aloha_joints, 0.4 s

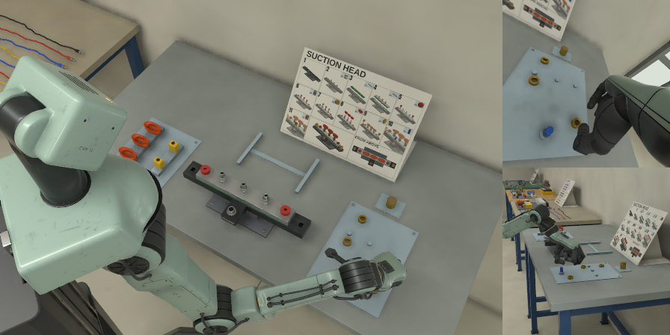R joints 22 9 105 17 -81 -26, 599 -123 65, -1 1 -100, 99 12 0, 22, tips 22 27 128, 23 83 130, 8 53 89, -13 49 79. Torso joints 730. Base. Camera 104 -464 1326, 24 54 -81, 89 -45 -4
[0.375, 0.164, 1.830, 0.297, -1.422, -0.454, 0.19, 0.022, 0.027, 0.128, 0.023, 0.083, 0.130, 0.008, 0.053, 0.089, -0.013, 0.049, 0.079, 0.730, 0.000, 0.000, 0.000]

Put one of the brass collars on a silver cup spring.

[0.398, 0.175, 1.771, 0.304, -1.369, -0.474, 0.18, 0.022, 0.028, 0.129, 0.023, 0.084, 0.131, 0.008, 0.053, 0.089, -0.013, 0.049, 0.080, 0.730, 0.000, 0.000, 0.000]
